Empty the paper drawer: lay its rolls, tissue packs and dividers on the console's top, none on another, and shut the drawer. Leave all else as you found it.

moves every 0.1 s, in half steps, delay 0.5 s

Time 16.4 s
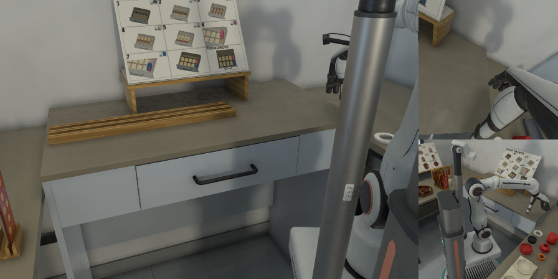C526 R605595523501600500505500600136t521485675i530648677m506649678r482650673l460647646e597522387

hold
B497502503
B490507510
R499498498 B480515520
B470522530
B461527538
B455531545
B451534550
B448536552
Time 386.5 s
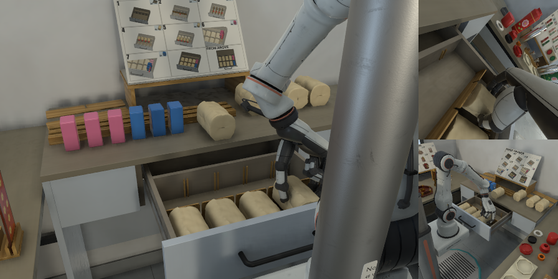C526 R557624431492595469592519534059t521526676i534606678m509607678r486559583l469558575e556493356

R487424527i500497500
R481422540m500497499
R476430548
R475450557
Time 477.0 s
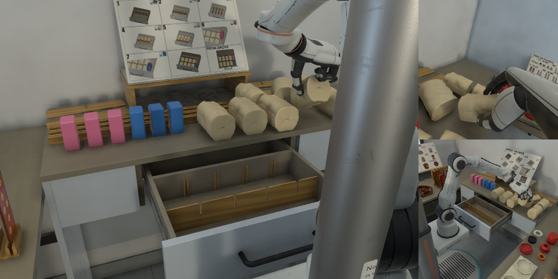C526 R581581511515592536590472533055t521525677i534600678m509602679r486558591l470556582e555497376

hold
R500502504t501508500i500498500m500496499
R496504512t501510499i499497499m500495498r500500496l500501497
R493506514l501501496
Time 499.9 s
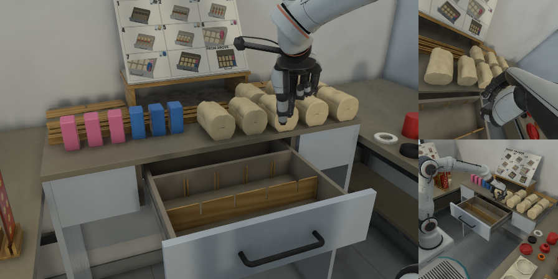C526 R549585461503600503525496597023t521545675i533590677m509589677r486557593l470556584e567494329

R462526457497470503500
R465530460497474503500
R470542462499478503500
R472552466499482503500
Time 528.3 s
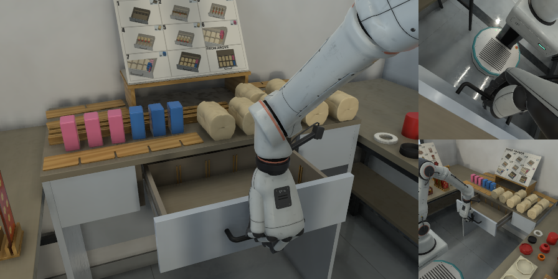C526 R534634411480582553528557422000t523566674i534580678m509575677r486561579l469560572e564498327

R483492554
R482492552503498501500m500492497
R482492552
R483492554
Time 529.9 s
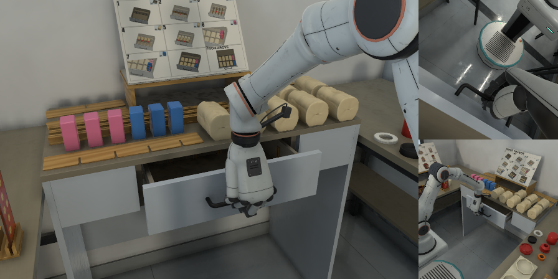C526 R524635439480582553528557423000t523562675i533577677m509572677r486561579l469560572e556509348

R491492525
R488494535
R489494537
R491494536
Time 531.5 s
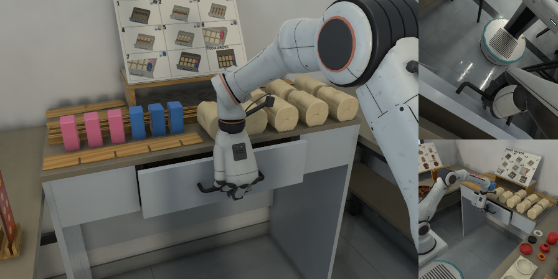C526 R517635457480582553529557423000t523564674i533579678m508573677r486561579l469560572e551520360

R500492506
R499492509
R497492510
R497492510
R497492510502500499500
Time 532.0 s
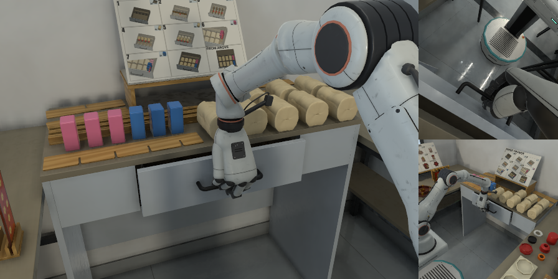C526 R517635458480582553528557423000t523564674i533579678m508573677r486561579l469560572e551521361

R497492510
R497492510
R497492510
R499490509
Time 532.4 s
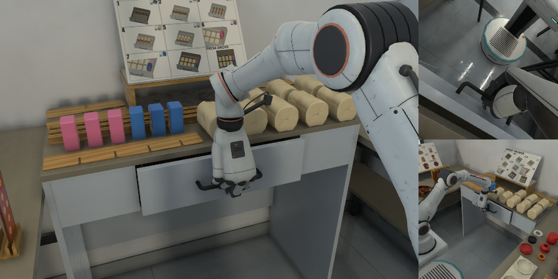C526 R516635460480582553528557423000t523564674i533579678m508573677r486561579l469560572e551522362

R499490509
R498492507
R498492507
R500492504
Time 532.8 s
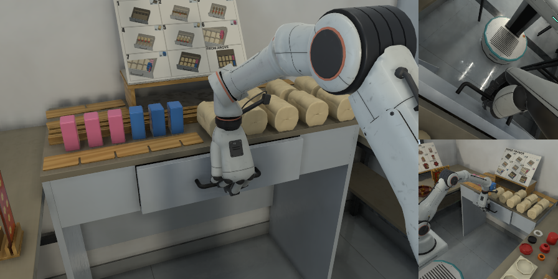C526 R515634461480582554528557423000t523564674i533579678m508573677r486561579l469560572e550523363

R500492504
R500492504
R500492504
R500492504
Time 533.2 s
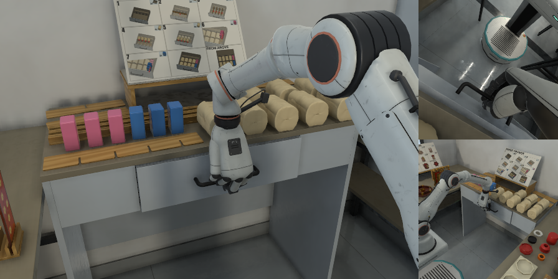C526 R515634464480582554528558423000t523564674i533579678m508573677r486561579l469560572e550525364

R498492505
R500492504
hold
R502496499
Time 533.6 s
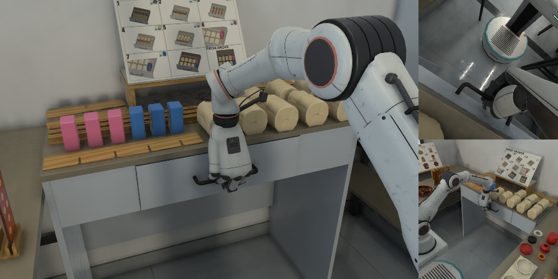C526 R514634465480582554528557423000t523564674i533579678m508573677r486561579l469560572e549527365

hold
hold
hold
hold
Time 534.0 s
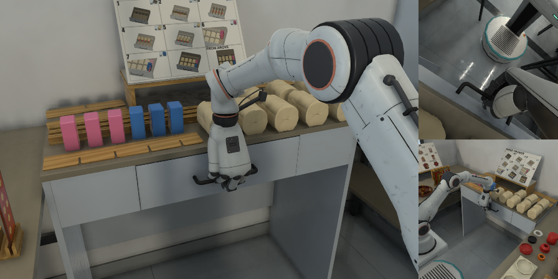C526 R514634466480582554528557423000t523565674i533579678m508573677r486561579l469560572e549527365

hold
R503492492t500509497i498490497m500494497r499500501l500500501
R506492487t499502499i499494498m500499498r500499502l501498505
R507492486t499488501i500503499m501509500r500497509l502496510
R507492486t498482502i501510500m501514501r501495509l501498506
R506494487t499482502i500510500m501514501r500498510l500499503
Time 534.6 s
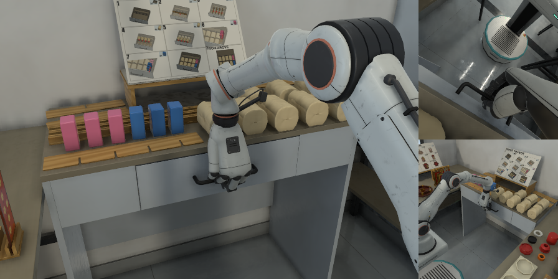C526 R514634466480582554528558423000t523565674i533579678m508573677r486561579l469560572e549527365

R506498487t499494501i500503500m500505500l500500502
R504498490t500496500i500502500m500503500r500500503l501499504
R503492492i500501500r500500501l500500502
R503488492t500498500m500501500l500500502
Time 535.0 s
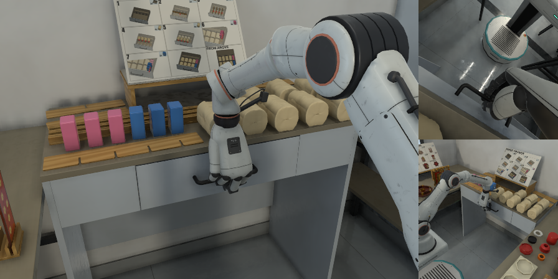C526 R515634464480581554528558424001t522558675i533581678m509579677r486558586l470556579e550525364

R504486490m500499500
R504486490
R504486490
R504484490
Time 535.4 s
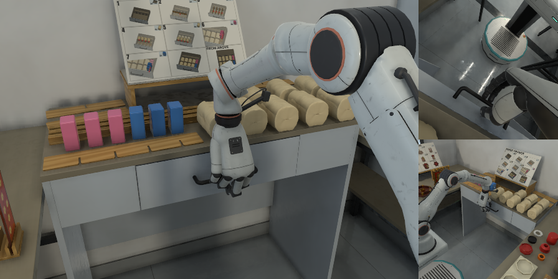C526 R515633462480582554529558423022t521545676i534588678m509589678r486556593l470556583e550523363

R503486490
R503486490
R504484490t500499500i500501500m500502500
R505480485
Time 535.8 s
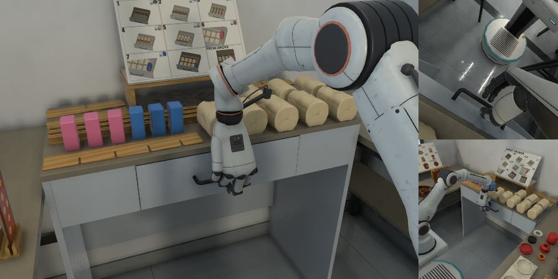C526 R516630461480582554529558423023t521544676i534589678m509588678r486557594l470556584e551521361

R507480480
R508478477
R511478478
R509478479
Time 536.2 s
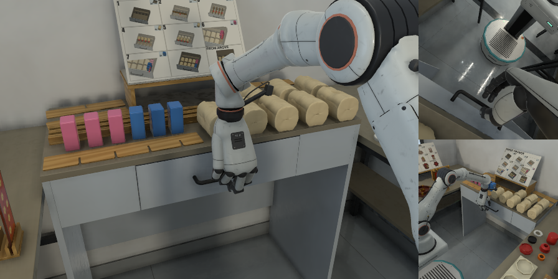C526 R517627459480582554529558423023t521544676i534589678m509588678r486557594l470556584e552519359

R509476475t500497500i500503500m500503500
R512470465t500491500i500509500m500508500
R517464457t500486500i500514500m500513500
R518464452t500484500i500516500m500516500
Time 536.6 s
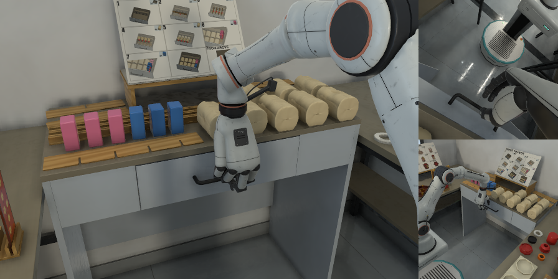C526 R518623454480582554529558424026t521543676i534590678m509590678r486557594l470556584e553515355

R518466452t500483500i500517500m500517500
R518464452t500487500i500513500m500513500
R520462453
R522462453
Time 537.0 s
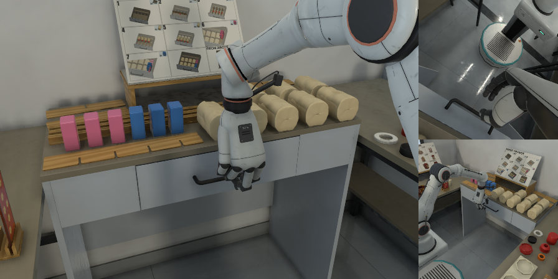C526 R520617448480582554529558424038t521537676i534596678m509596678r486557594l470556584e556510349

R521464455t501500500i500499500
R516472459t501495500i500505500m500505500
R514480464t500489500i500511500m500511500
R513484467t500484500i500515500m500515500
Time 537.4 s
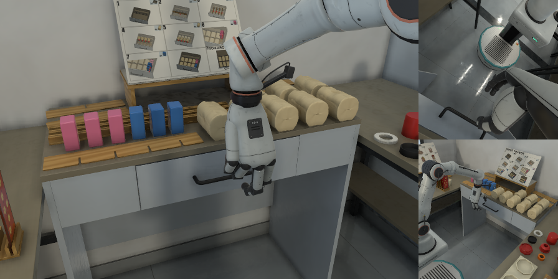C526 R524610438480581554529558424077t521518677i534616678m509616678r486557594l470556584e560503339

R513484467t500483500i500516500m500516500
R513482467t500485500i500516500m500517500
R511482468t500485499i500512500m499516500
R511482468
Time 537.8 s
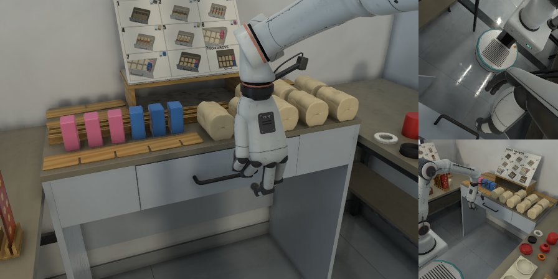C526 R528603428479581554528558424085t522514677i534620678m509620678r486557594l470556584e564498328

R512484470t500495499i500504499
R508488476m500501500
R505494485
R504496494
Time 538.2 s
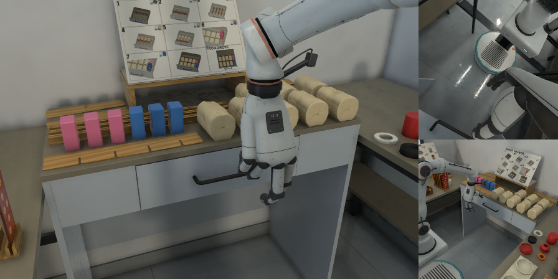C526 R530600421480582554529558424129t521492677i534643678m509642678r486557594l470556584e567496321

hold
R500498500
hold
hold
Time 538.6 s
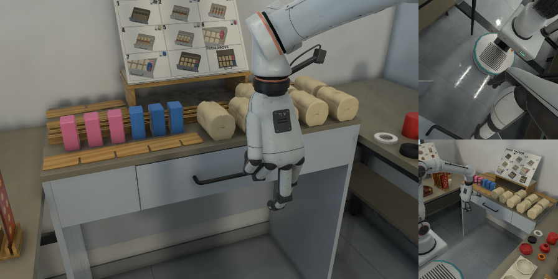C526 R532597415480582554529558424136t521485675i534647677m509649678r486557594l470556584e570494315

hold
hold
hold
hold
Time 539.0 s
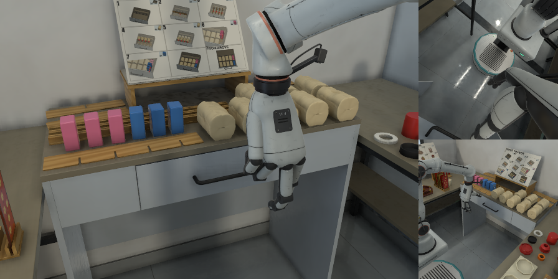C526 R532597415480582554529557423136t521485675i534648677m509649678r486557594l470556584e570494314

hold
hold
hold
hold
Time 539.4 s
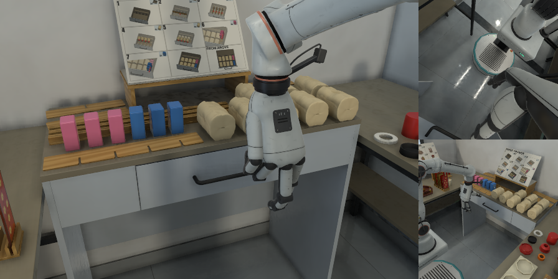C526 R532597415480582554529557423136t521485675i534648677m509649678r486557594l470556584e570494314

hold
hold
hold
hold
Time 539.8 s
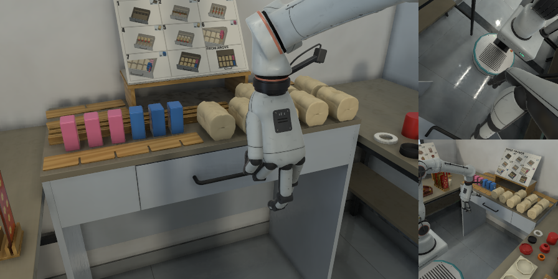C526 R532597415480582554529557423136t521485675i534648677m509649678r486557594l470556584e570494314

done
